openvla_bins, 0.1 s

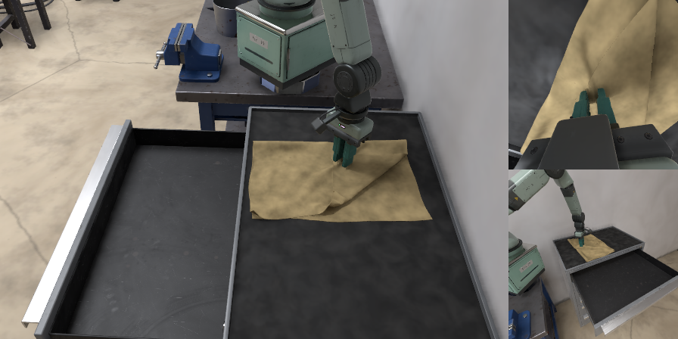R 209 -27 1091, 0 73 68, 68 50 -54, 17. Camera 850, 0 -73 -68

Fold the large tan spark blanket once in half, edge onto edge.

129 128 128 128 128 128 23
